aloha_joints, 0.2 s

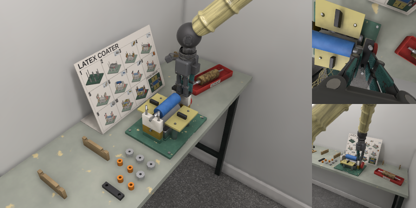R joints 152 35 -3 110 -44 -45 29, 655 -470 140, 0 0 -100, -27 -96 0, 19. Torso joints 605. Base. Camera 432 397 792, 29 -72 -63, -93 -37 0
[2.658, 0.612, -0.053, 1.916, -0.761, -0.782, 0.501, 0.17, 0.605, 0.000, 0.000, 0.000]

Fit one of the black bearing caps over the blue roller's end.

[2.652, 0.609, -0.051, 1.914, -0.759, -0.786, 0.501, 0.31, 0.605, 0.000, 0.000, 0.001]
